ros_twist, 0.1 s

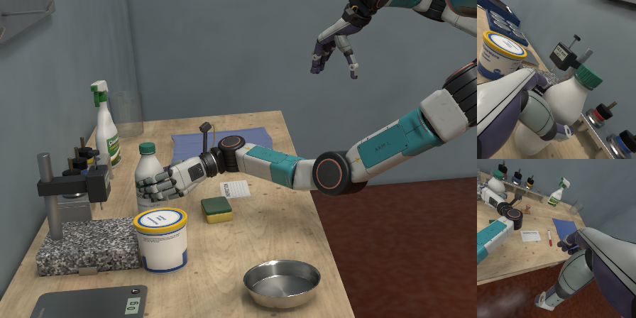R 442 88 340, 0 0 -100, 100 0 0, 93, tips 15 -10 122, 21 103 119, 4 105 123, -13 105 119, -28 101 98. L 742 448 119, 84 48 -24, 49 -87 0, 63, tips 15 -6 123, 21 -84 123, 4 -84 123, -12 -84 119, -28 -81 107. Camera -585 1485 714, 66 -68 -32, -73 -68 -7

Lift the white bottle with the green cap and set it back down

right_twist: {linear: {x: 0.000, y: 0.000, z: 0.000}, angular: {x: 0.00, y: 0.00, z: 0.00}}
right_gripper: {position: 0.093}
right_thumb: {thumb_x: 0.000, thumb_y: 0.000, thumb_z: 0.000}
right_index: {index_x: 0.000, index_y: 0.000, index_z: 0.000}
right_middle: {middle_x: 0.000, middle_y: 0.000, middle_z: 0.000}
right_ring: {ring_x: 0.000, ring_y: 0.000, ring_z: 0.000}
right_little: {little_x: 0.000, little_y: 0.000, little_z: 0.000}
left_twist: {linear: {x: 0.004, y: 0.004, z: -0.022}, angular: {x: 0.00, y: 0.00, z: 0.00}}
left_gripper: {position: 0.048}
left_thumb: {thumb_x: 0.000, thumb_y: 0.000, thumb_z: 0.000}
left_index: {index_x: 0.000, index_y: 0.000, index_z: 0.000}
left_middle: {middle_x: 0.000, middle_y: 0.000, middle_z: 0.000}
left_ring: {ring_x: 0.000, ring_y: 0.000, ring_z: 0.000}
left_little: {little_x: 0.000, little_y: 0.000, little_z: 0.000}
